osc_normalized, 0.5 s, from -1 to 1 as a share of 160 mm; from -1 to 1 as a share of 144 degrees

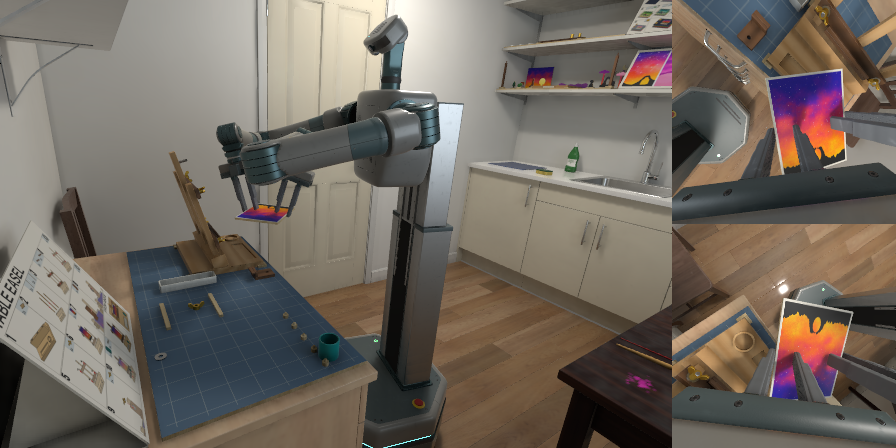R 494 -149 957, -24 13 -96, -85 45 27, 33. L 385 -90 954, 24 -12 -96, 85 -46 27, 33. Base. Camera 612 1163 1324, -31 -90 -31, -95 31 5

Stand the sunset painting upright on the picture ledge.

[0.189, -0.024, 0.125, 0.021, -0.061, -0.056, 0.54, 0.255, 0.060, 0.058, 0.022, -0.060, -0.056, 0.54, 0.000, 0.000, 0.000]
